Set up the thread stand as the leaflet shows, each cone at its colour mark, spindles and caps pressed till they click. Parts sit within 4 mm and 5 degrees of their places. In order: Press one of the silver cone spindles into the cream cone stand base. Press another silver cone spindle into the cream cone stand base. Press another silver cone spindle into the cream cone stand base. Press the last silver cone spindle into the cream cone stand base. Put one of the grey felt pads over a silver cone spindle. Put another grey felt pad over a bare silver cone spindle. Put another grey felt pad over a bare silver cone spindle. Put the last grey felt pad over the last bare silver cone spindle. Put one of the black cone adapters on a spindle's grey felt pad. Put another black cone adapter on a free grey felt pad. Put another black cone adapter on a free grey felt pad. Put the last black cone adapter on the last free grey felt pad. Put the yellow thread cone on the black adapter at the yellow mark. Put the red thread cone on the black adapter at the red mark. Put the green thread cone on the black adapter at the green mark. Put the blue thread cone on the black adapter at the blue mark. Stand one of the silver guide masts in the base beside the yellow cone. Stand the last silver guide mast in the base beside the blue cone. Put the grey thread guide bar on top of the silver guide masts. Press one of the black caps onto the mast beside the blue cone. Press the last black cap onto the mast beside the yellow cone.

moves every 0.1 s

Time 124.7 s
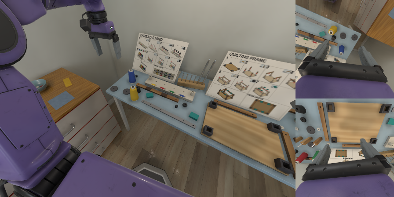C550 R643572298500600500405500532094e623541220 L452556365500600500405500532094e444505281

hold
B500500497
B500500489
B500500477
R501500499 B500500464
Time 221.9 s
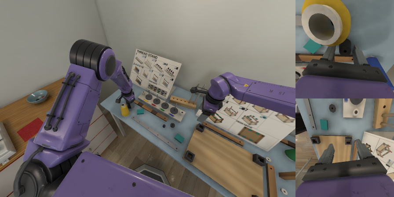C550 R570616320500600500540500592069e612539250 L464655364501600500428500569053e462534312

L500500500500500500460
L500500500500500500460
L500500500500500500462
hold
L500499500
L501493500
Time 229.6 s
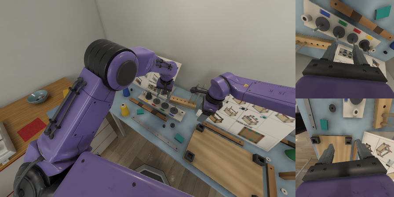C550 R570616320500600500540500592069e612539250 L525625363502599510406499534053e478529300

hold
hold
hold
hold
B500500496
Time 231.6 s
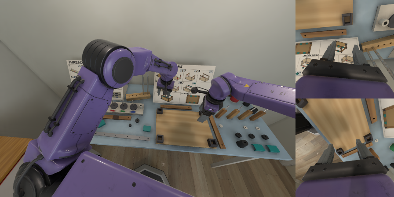C550 R571616319500600500540500592069e612539250 L525625363502599510406499534053e477529301

R500500499 B500500414
B500500414
L500499499 B500500415
B500500416
B500500418
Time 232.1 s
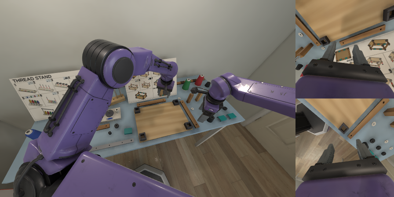C550 R571617319500600500540500592069e612539250 L525625363502599510406499534053e477529301

L500500500 B500500421
B500500425
B500500429
B500500434
B500500439
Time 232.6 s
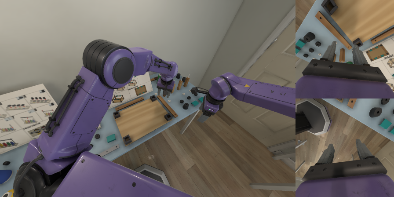C550 R571616319500600500540500592069e612539250 L525625363502599510406499534053e477530301

L499500500 B500500445
R499500501 B500500452
L498500500 B500500459
B500500466
B500500473
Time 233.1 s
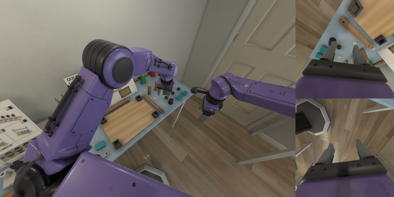C550 R571617319500600500540500592069e612539250 L525625363502599510406499534053e477529301

B500500481
R499500500 B500500488
R498500501 L498500501
hold
hold
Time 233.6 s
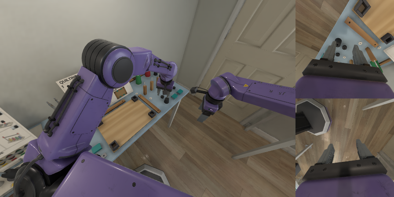C550 R570617320500600500540500592069e612539251 L525625363502599510406499534053e476529301

hold
L501499499
hold
hold
hold
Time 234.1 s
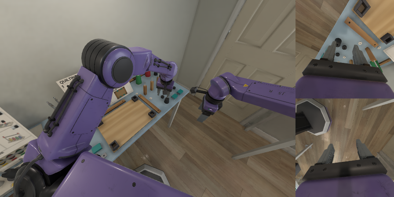C550 R570617320500600500540500592069e612539251 L525625363502599510406499534053e476529301

L505506505501497500500e501507506
L510513512502494499500e504516511
L519523521503489499500e510532517
L525531528504485498500e513545521
L526535530504484498500e514553521
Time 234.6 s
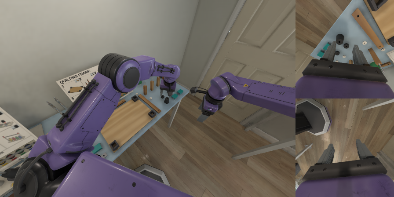C550 R570616320500600500540500592069e612539251 L532633371502599514402499520053e479539307

L522535527504486498500e514552515
L514527517503491499500e510539509
L508519508502495499500
hold
L501504500
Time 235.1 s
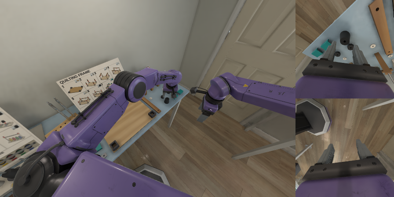C550 R570617320500600500540500592069e612539251 L537644377501599517400500508053e483556312

hold
L500500500
hold
L500500500
L500504500
L500508499
L501516498
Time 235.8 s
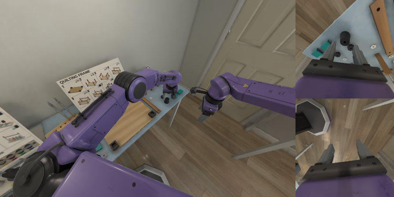C550 R570617320500600500540500592069e612539251 L537645377501599517400500508053e484557312

L501521498
L501524499
L500520500
L500515500
L499510500
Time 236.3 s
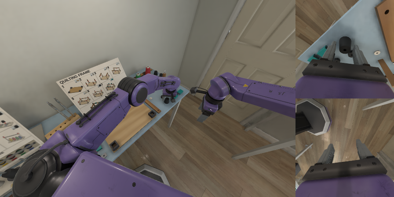C550 R570617320500600500540500592069e612539250 L537654377501599517400500508053e485563312

hold
hold
hold
L500500500500500500460
L500500500500500500460
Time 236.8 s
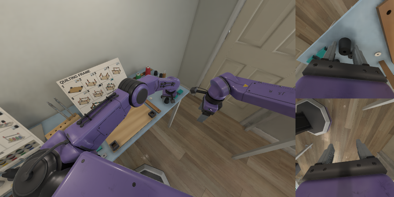C550 R570617320500600500540500592069e612539251 L537655377501599517400500509038e485564312

L500500499500500500462
hold
L500496499
L499489499
L495477496500502500500
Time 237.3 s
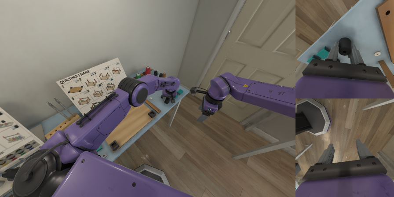C550 R570617320500600500540500592069e612539250 L537654376501598517400500509037e485562312

L490464491500504500500
L484453486500506500500
L481448482500507500500
L478446480499508500500e473444487
L478447479499508500500e470449486
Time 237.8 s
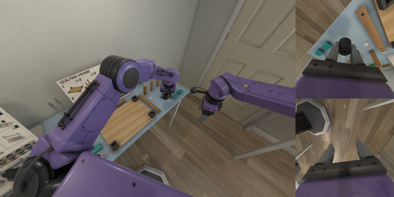C550 R570617320500600500540500592069e612539251 L530634371504598518402500517037e478539308

L478447480499509501500
L478448480499508501500
L480453482499508501500
L485463485499506500500
L490477491
